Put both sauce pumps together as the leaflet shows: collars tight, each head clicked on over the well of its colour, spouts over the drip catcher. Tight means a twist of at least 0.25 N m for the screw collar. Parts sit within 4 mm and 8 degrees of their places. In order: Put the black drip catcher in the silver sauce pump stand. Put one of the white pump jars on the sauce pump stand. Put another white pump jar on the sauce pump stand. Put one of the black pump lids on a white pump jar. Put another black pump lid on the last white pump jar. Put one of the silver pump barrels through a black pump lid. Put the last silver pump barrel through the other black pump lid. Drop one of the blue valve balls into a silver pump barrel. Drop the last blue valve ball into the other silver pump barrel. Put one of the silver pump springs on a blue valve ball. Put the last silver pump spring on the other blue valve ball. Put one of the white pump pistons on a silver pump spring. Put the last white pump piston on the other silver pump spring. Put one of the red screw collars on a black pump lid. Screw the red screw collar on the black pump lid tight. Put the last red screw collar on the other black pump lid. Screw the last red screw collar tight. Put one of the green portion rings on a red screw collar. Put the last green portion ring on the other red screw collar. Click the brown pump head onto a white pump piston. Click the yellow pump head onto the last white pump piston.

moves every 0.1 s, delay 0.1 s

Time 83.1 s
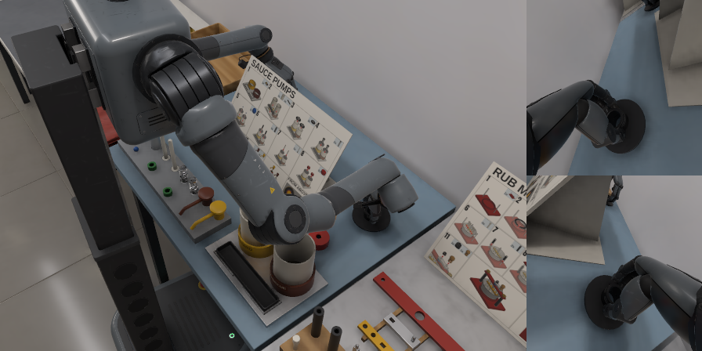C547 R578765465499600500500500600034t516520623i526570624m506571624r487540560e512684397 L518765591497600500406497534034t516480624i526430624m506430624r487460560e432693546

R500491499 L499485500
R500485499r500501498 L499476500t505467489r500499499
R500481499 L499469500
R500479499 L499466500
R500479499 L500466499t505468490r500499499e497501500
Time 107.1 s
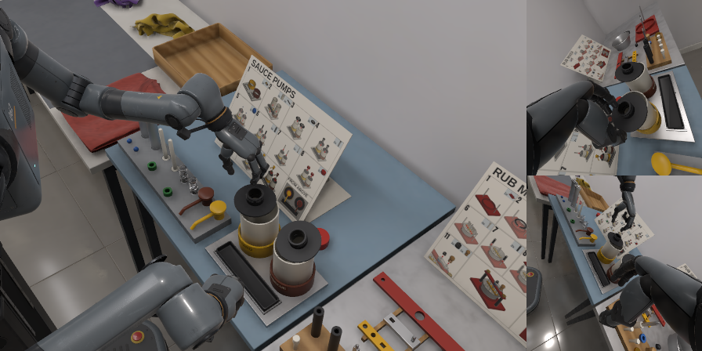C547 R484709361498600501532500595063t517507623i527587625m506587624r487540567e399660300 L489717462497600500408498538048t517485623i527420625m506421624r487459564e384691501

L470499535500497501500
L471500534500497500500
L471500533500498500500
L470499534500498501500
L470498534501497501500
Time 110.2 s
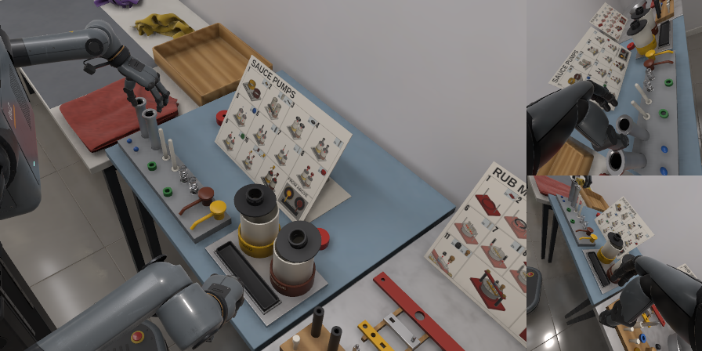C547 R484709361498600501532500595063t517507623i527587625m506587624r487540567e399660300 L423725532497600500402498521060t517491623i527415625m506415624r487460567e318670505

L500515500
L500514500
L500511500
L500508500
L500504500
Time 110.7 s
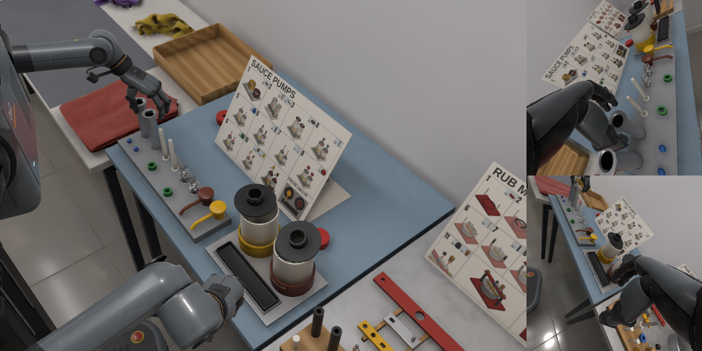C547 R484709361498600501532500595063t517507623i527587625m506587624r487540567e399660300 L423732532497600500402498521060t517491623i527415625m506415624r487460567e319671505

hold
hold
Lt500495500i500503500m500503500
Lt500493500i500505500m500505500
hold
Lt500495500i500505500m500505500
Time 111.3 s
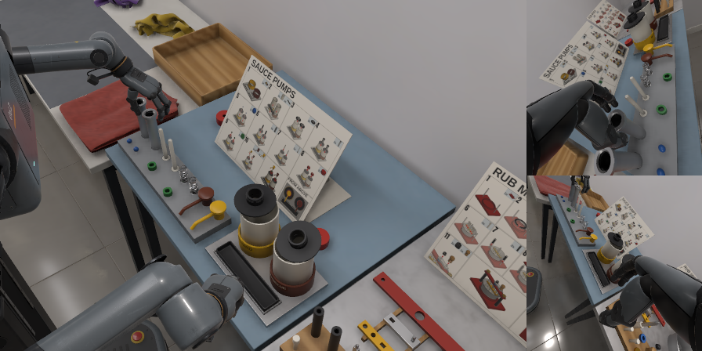C547 R484709361498600501532500595063t517507623i527587625m506587624r487540567e399660300 L423733532498600500402498521050t517486623i527419625m506419624r487460567e319672504

Lt500496500i500505500m500505500
Li500505500m500505500
Lt500497500i500505500m500505500
Lt500497500i500505500m500505500
Lt500496500i500505500m500505500
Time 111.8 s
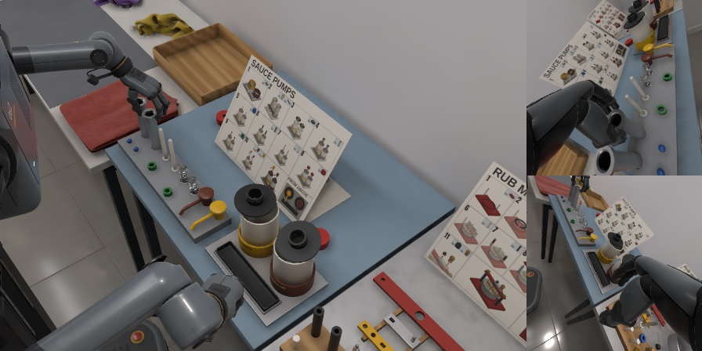C547 R484709361498600501532500595063t517507623i527587625m506587624r487540567e399660300 L423733532498600500402498521038t517481623i526426625m506427624r487460567e319672504

Lt500501500i500505500m500505500
Lt500497500i500502500m500501500
Lt501486497i500506498m500505498r500500498
Lt502475494i499509497m500508496r500500497
Lt502473493i499512497m500511496
L500500500i499514497m500512496r500500497
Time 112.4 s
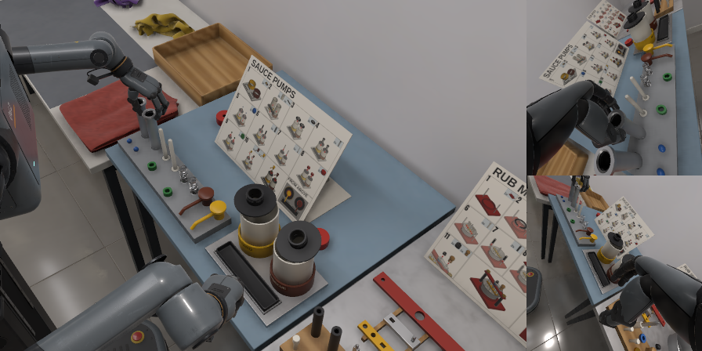C547 R484709361498600501532500595063t517507623i527587625m506587624r487540567e399660300 L423733532497600500402498521034t517479623i526429624m506429624r487460565e319672504

Lr500500497
L500497500r500500497
L500494500r500500497
L500490500
L500488499t503474493r500499497
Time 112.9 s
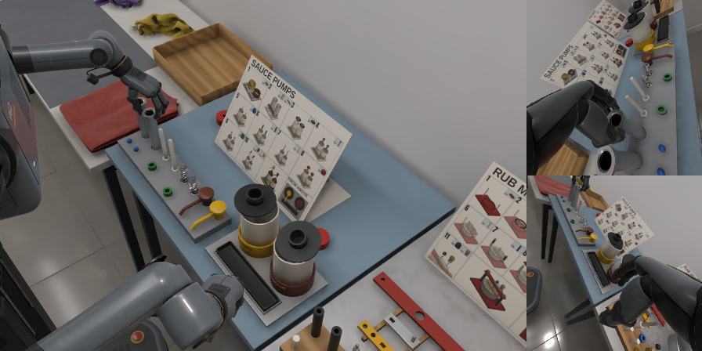C547 R484709361498600501532500595063t517507623i527587625m506587624r487540567e399660300 L423731532497600500402498521033t516479623i526429624m506429624r487460560e319671505

L500486499
L500486500e500500501
L501487501r500499498
L501488500
L501489500
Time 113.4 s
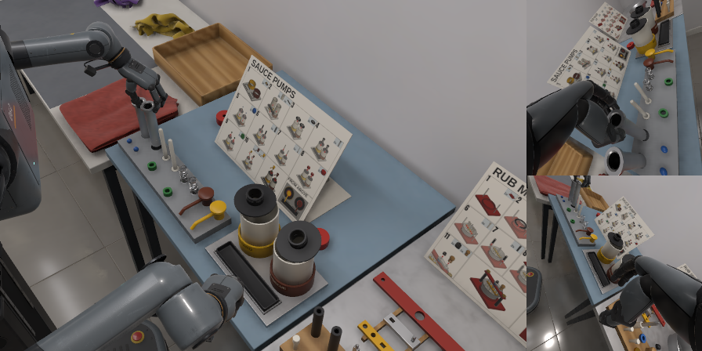C547 R484709361498600501532500595063t517507623i527587625m506587624r487540567e399661300 L423724532498600500402498521033t516479623i526429624m506429624r487458557e318670505

L500492500
hold
hold
hold
L509495503
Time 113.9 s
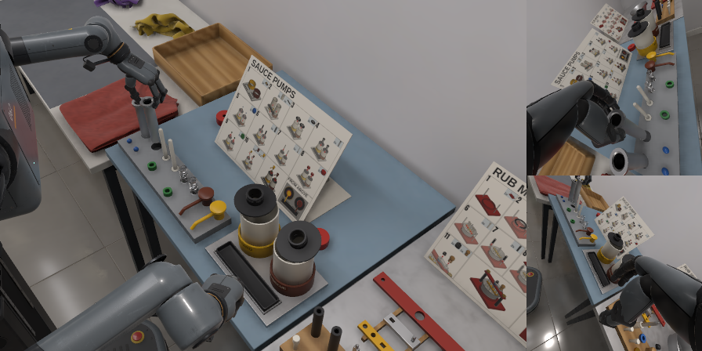C547 R484709361498600501532500595063t517507623i527587625m506587624r487540567e399661300 L423722532497600500402498521033t516479623i526429624m506429624r487458556e318670506

L518490506500501500500
L527486510500502501500
L534483510500503501500
L538479505500503500500
L539477496500504499500t504474493r500499500
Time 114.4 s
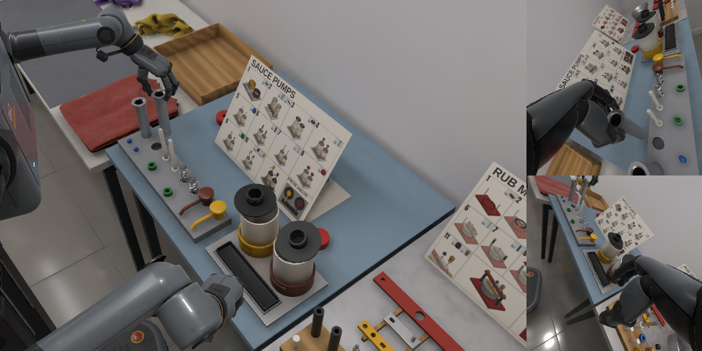C547 R484709361499600500532500595063t517507623i527587625m506587624r487540567e399661300 L436715536497600500403497524033t516479623i526429625m506429624r487458556e331671517

L534477484500504499500
L529477475500503500500
L526478469500503500500
L525479467500504499500
L525480466500504499500
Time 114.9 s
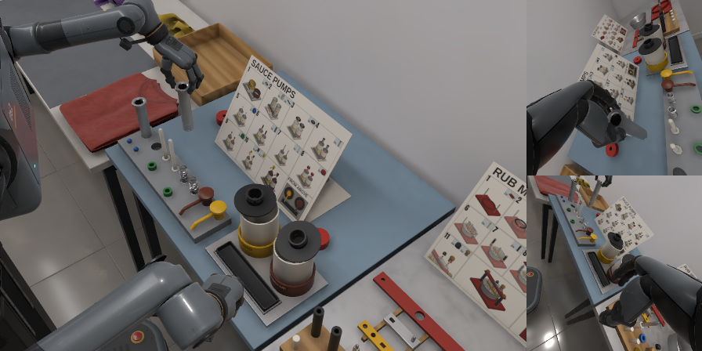C547 R484709361498600501532500595063t517507623i527587625m506587624r487540567e399661300 L451705527496600500405497530033t517479623i526429625m506429624r486457556e343671523

L525480466500503500500
L525480466500503500500
L524480466500503500500e533504502
L524480466500503499500
L524480465499504499500
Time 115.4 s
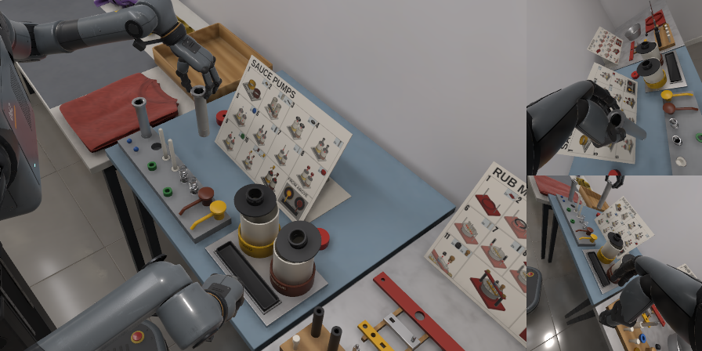C547 R484709361498600500532500595063t517507623i527587625m506587624r487540567e399660300 L466693507497600501407497536033t517479623i526429625m506429624r486457556e363672526

L524482465499504499500
L524485465500503500500
L525488464500503500500
L525491464500503500500
L525492463
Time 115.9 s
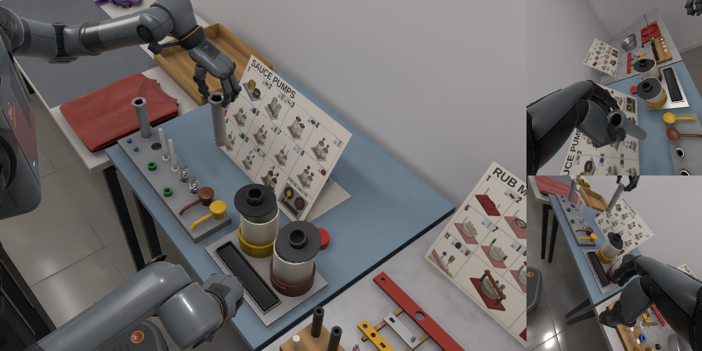C547 R484709361499600500532500595063t517507623i527587625m506587624r487540567e399660300 L480686488497600501409497542033t517479623i526429625m506429624r486457556e383672525

L523494463499502499500
L523496462
L523498462500501499500
L523498462500501500500
L524498461500502500500
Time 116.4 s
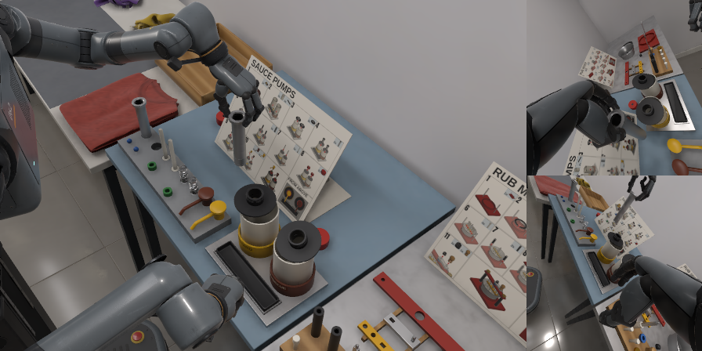C547 R484709361499600500532500595063t517507623i527587625m506587624r487540567e399660300 L493684468497600501411497545033t517479623i526429625m506429624r486457556e402671516

L525498461
L524499461500502499500
L523498461
L522498461499501499500
L522498461499501499500
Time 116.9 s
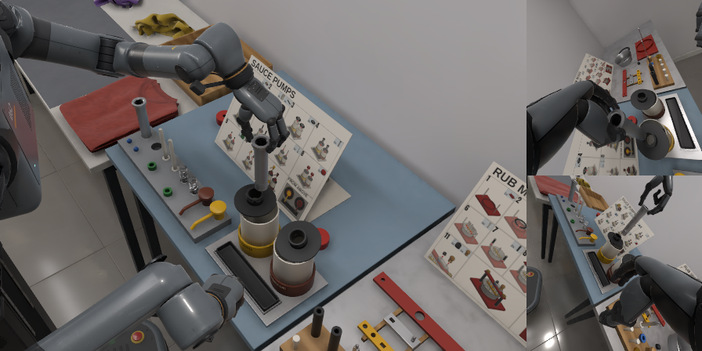C547 R484709361498600500532500595063t517507623i527587625m506587624r487540567e399660300 L506683447496600501412496547033t517479623i526429625m506429624r486457556e418668504

L523500461499502499500
L523500462
L522501463500501500500e522484474
L518502471500501500500e519481484
L513503481e513482493
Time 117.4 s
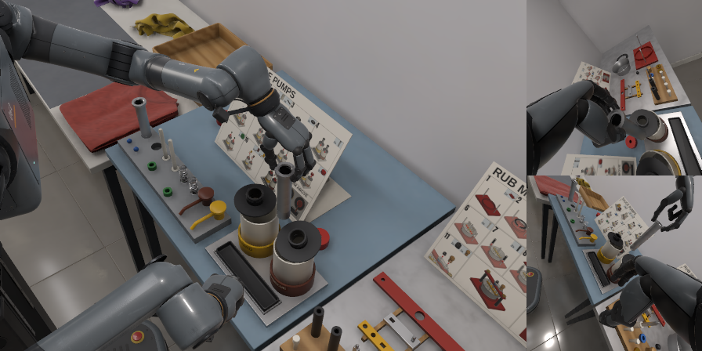C547 R484709361498600500532500595063t517507623i527587625m506587624r487540567e399660300 L517683428496600501413496549033t517479623i526429625m506429624r486457556e429662492

L507504489e507487498
L504504494499500499500
L502505496
L502505495
L502506494
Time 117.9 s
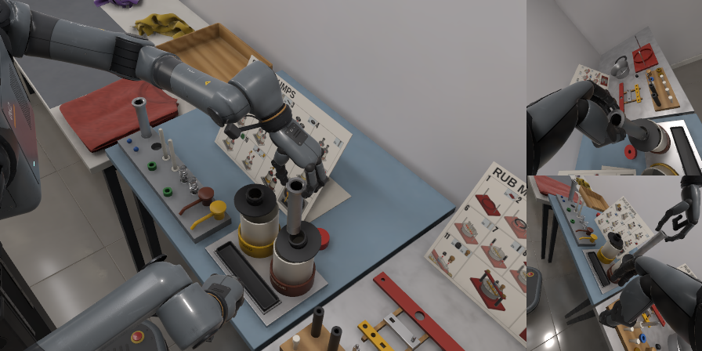C547 R484709361498600500532500595063t517507623i527587625m506587624r487540567e399660300 L521686421497600500413497550033t517479623i526429625m506429624r486457556e433657488

L503506495
L502505496
L501503498
L500501499
hold
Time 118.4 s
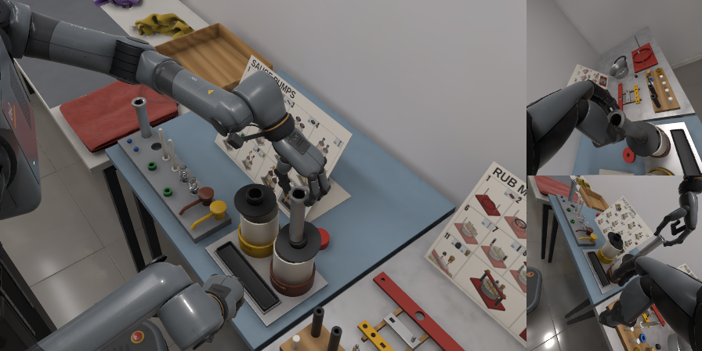C547 R484709361498600501532500595063t517507623i527587625m506587624r487540567e399660300 L523689419497600500413497550033t517479623i526429625m506429624r486457556e433657486

hold
L500489499e503492503
L500480499e506484507
L500475500e508479508
L499477501
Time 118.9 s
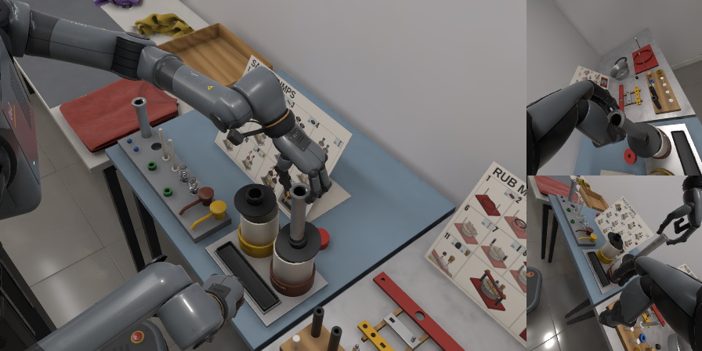C547 R484709361498600501532500595063t517507623i527587625m506587624r487540567e399660300 L523684418497600500413497550033t517479623i526429625m506429624r486457556e435652488

L499484500
hold
hold
hold
L495500509
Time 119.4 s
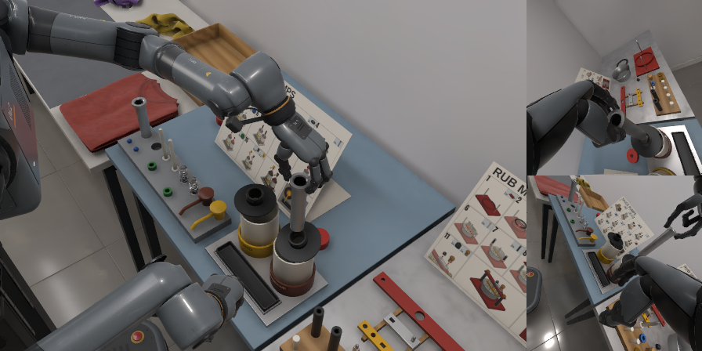C547 R484709361498600501532500595063t517507623i527587625m506587624r487540567e399660300 L523679418497600500413497550033t517479623i526429625m506429624r486457556e436650489

L489500518
L483500528
L479499535
L476498539
L475499540e476506536
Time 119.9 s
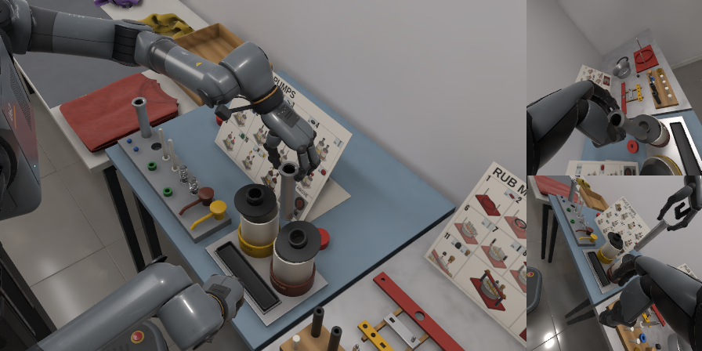C547 R484709361498600501532500595063t517507623i527587625m506587624r487540567e399660300 L515679431497600500413498550033t517479623i526429625m506429624r486457556e428655503

L475499539500499501500
L475500538
L475500538
L475500538501500500500
L475499538
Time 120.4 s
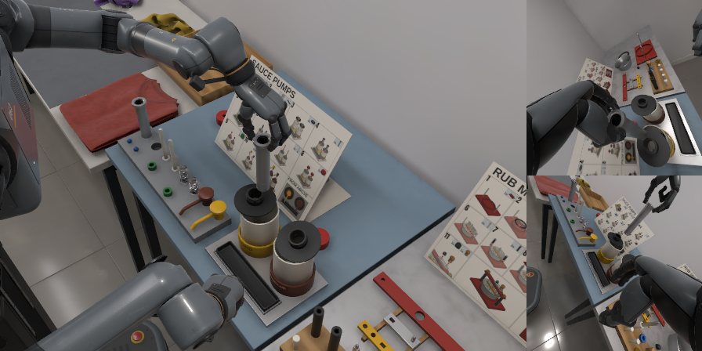C547 R484709361498600501532500595063t517507623i527587625m506587624r487540567e399660300 L503679450497600500413498549033t517479623i526429625m506429624r486457556e416657516

L475500539
L476501539500499501500m500511497
L477501538
L476500537
L476500537
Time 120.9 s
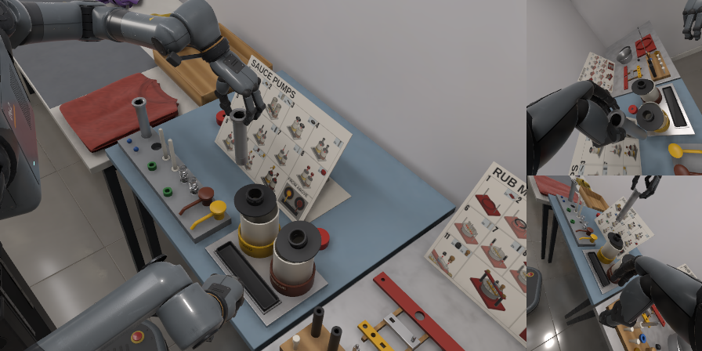C547 R484709361498600501532500595063t517507623i527587625m506587624r487540567e399660300 L489679472498600500412498548033t517479623i526429625m506429624r486457556e394657531

L476500536
L476499536
L476499536500499501500
L477500535
L481500529
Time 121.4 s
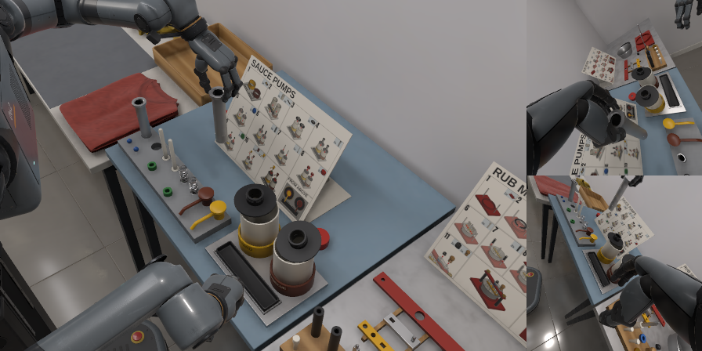C547 R484709361498600501532500595063t517507623i527587625m506587624r487540567e399660300 L476679492497600500412498547033t517479623i526429625m506429624r486457556e373652538

L487501521
L494500511501500500500
hold
L500500500
hold
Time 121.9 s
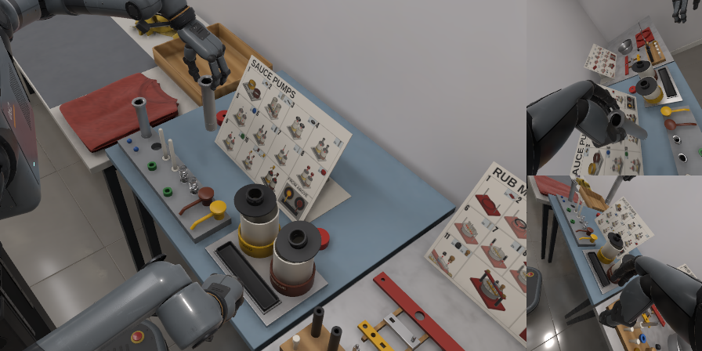C547 R484709361498600501532500595063t517507623i527587625m506587624r487540567e399660300 L471679499497600501412497547033t517479623i526429625m506429624r486457556e368649539

R500500501
R504498506501503499500
R509497512502507499500t500499500i500501500m500501500
R515496520504511498500
R519496525505514497500
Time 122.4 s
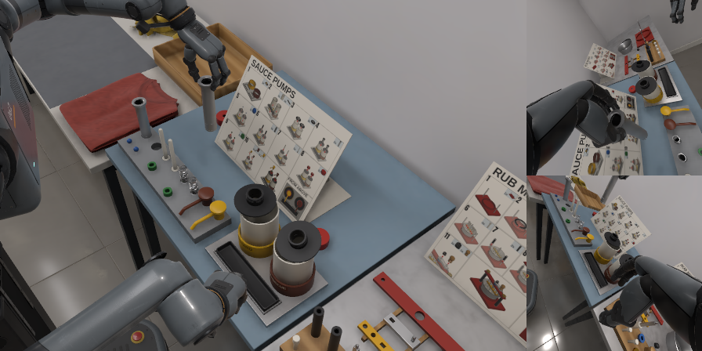C547 R487709365499600503539498592064t517506623i527587625m506587624r487540567e401663301 L471679499497600501412497547033t517479623i526429625m506429624r486457556e368649539

R521496529505515497500
R521496530505516497500t500499500i500501500
R521496529505516497500
R521497528505516497500m500501500
R521497528505516497500
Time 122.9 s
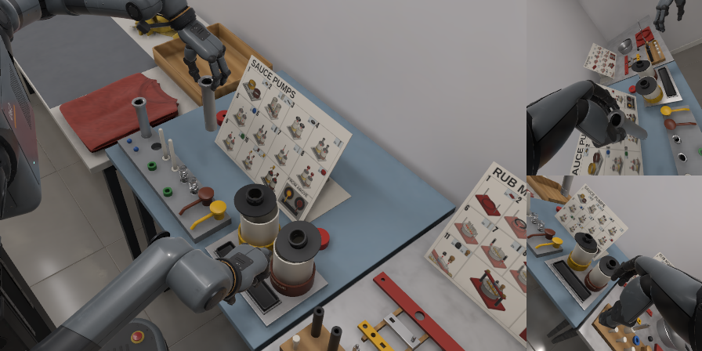C547 R497707379505599510561489579066t517506623i527588625m506588624r487540567e407670306 L471679499497600501412497547033t517479623i526429625m506429624r486457556e368649539

R521496529506516496500i500501500
R521497529506516496500
R520499528505515497500
R519502529504513498500
R518506530503511498500
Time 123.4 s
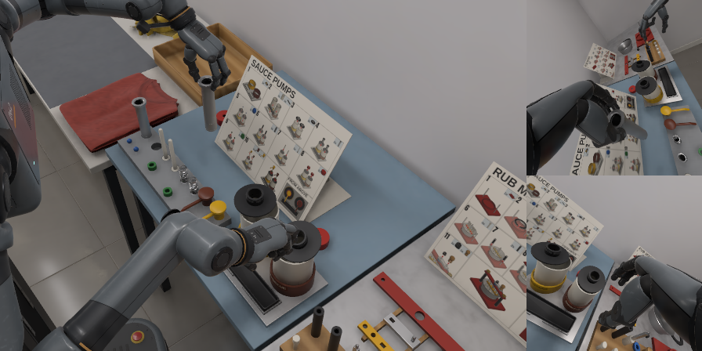C547 R509706396515597518581478554067t517505623i527589625m506588624r487540567e415686324 L471679499497600501412497547033t517479623i526429625m506429624r486457556e368649539

R518512532502506498500
R518517533
R518520532
R516521528
R510518519
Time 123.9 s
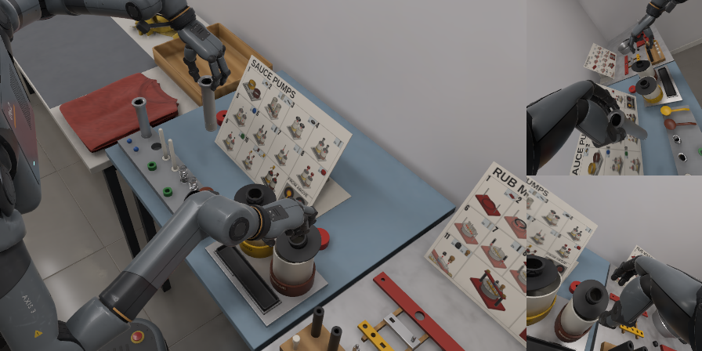C547 R519713413518597519584475548067t517505623i527589625m506588624r487540567e424693339 L471679499497600501412497547033t517479623i526429625m506429624r486457556e368649539

R505514509
R502512504
R502511502
R502509501
R502507501
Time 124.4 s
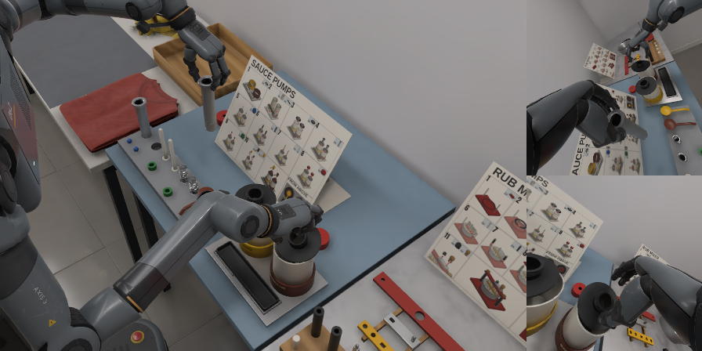C547 R522720418518597519584475548067t517505623i527589625m506588624r487540567e424694342 L471679499497600501412497547033t517479623i526429625m506429624r486457556e368649539

hold
hold
R499500499
hold
hold
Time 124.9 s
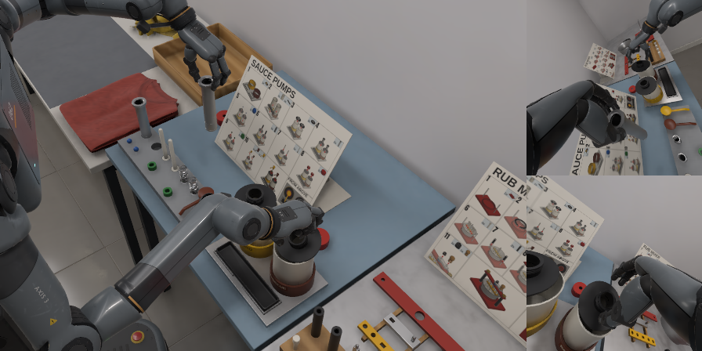C547 R522722418518597519584475548067t517505623i527589625m506588624r487540567e424694343 L471680499497600501412497547033t517479623i526429625m506429624r486457556e368649539

hold
R501502500
R501505500
R501508501
R501510501
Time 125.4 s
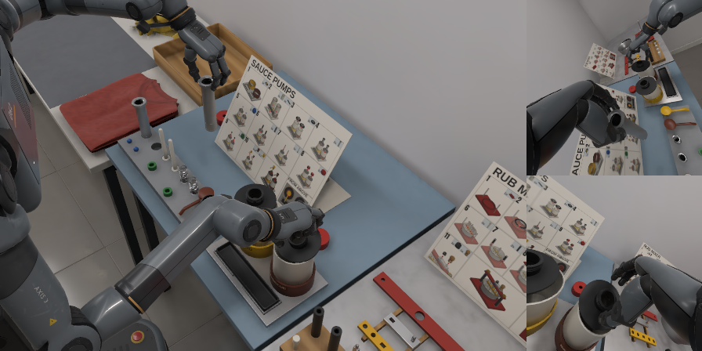C547 R522724418518597519584475548067t517505623i527589625m506588624r487540567e424694343 L471679499497600501412497547033t517479623i526429625m506429624r486457556e368649539

R502511502
R502510502
R502508502
R502507501
hold
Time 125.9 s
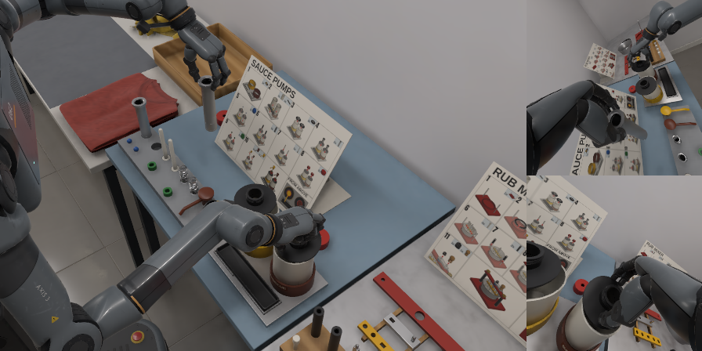C547 R524729419518597519584475548067t517505623i527589625m506588624r487540567e424694345 L471680499497600501412497547033t517479623i526429625m506429624r486457556e368649539

hold
hold
Rt500506500i500495500m500495500
hold
Rt500506500i500495500m500495500 Lt502475493
Rt500505500i500495500m500495500
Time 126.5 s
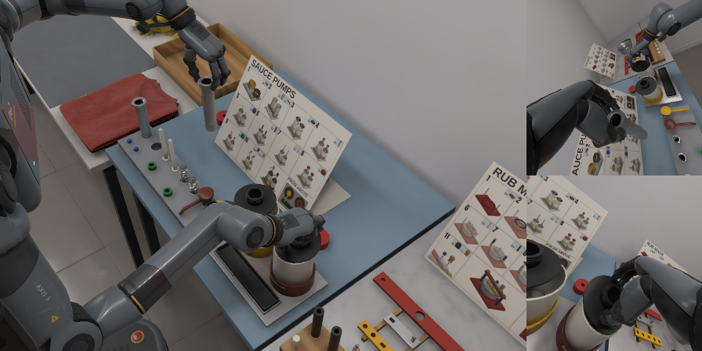C547 R524729419518597519584475548057t517511623i527584625m506584624r487540567e424694345 L471679499497600501412497547033t517479623i526429625m506429624r486457556e368649539

Rt500504500i500495500m500495500
Rt500504500i500495500m500495500
Rt500504500i500495500m500495500
Rt500504500i500495500m500495500
Rt500504500i500495500m500495500
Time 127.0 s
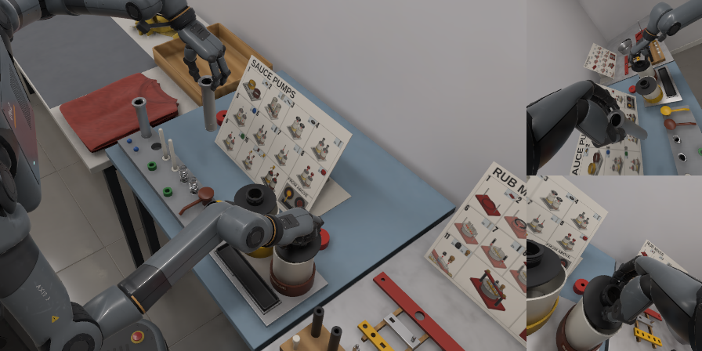C547 R524729419518597519584475548043t517516623i526576625m506576624r487540567e424694345 L471679499497600501412497547033t517479623i526429625m506429624r486457556e368649539

Rt500504500i500495500m500495500
Rt500499500i500495500m500496500
Ri500495500m500495500
Rt500505500i500498500m500499500
Rt501517498i500495499m500496499r500500498
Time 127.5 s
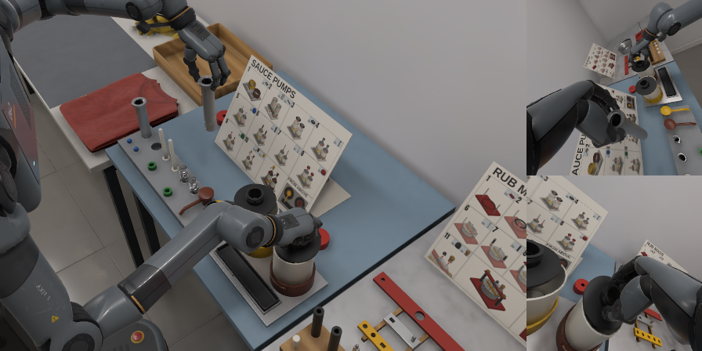C547 R524729419518597519584475548038t517516624i526571625m506570625r487540567e424694345 L471679499497600501412497547033t517479623i526429625m506429624r486457556e368649539

Rt502526494i499491497m500492497r500500497
Rt503527493i499488497m500489496
Rt503527492i499485496m500486495r500500497
R500499500t502526493r500500497
R499496500r500500497
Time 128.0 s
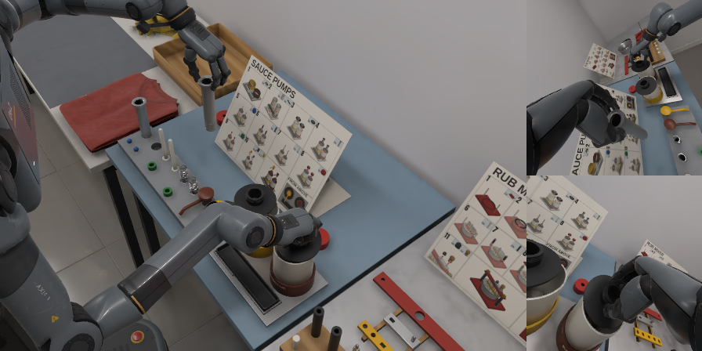C547 R524729419518597519584475548034t517521623i526572625m506571624r487540562e424694345 L471679499497600501412497547033t517479623i526429625m506429624r486457556e368649539

R499493500r500500497
R500491500
R500490501t503526493r500501497
R499490500
R499493499498501502500
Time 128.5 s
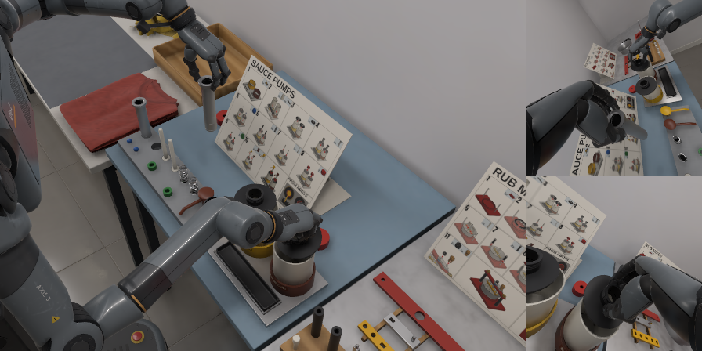C547 R523725419518597519584475548034t516520623i526572625m506571624r487541558e425694345 L471679499497600501412497547033t517479623i526429625m506429624r486457556e368649539

R499496499496500505500r500501499
R499498499494500506500
R500500499493500507500
R499501499493500507500
R499501499493500507500
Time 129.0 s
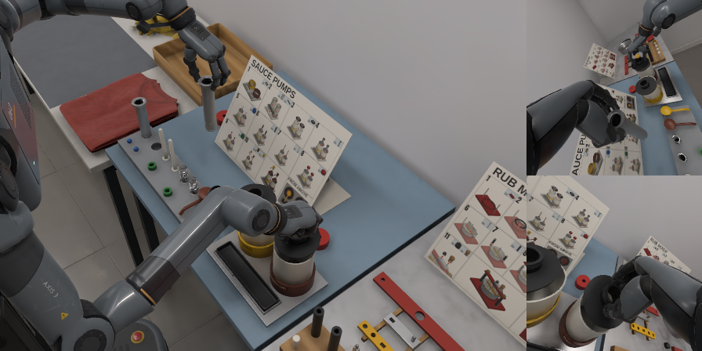C547 R523725418507599508586490549034t516520623i526572625m506571624r487542557e431692346 L471680499497600501412497547033t517479623i526429625m506429624r486457556e368649539

R499501498494500507500
R499501498496500505500
R499500499497500503500
hold
hold
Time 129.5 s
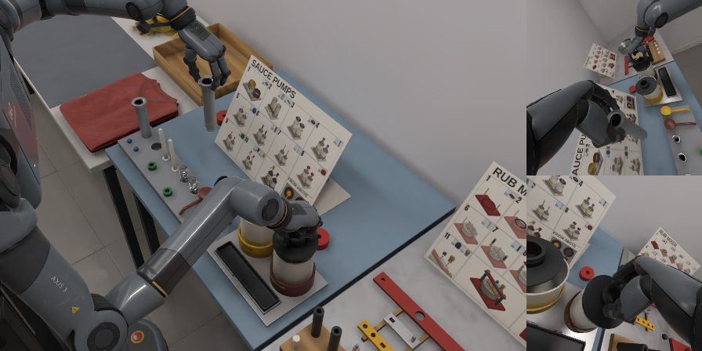C547 R522725417499600501587500550034t516520623i526572625m506571624r487542557e435691347 L471680499497600501412497547033t517479623i526429625m506429624r486457556e368649539

hold
R499500500501500500500
R500502500501500501500 Lt504475493m500512496
R500503500501500501500t504526493r500501499
R500504500502500501500
R500504500
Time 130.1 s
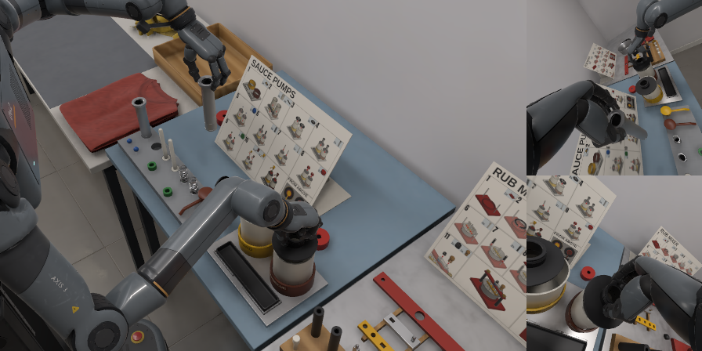C547 R522726418498600502587500550034t517520623i526572625m506571624r486543557e435691347 L471679499497600501412497547033t518479623i526429625m506429624r486457556e368649539

R500504500501500501500
R500503500
R500504500
R500504500
R499504500
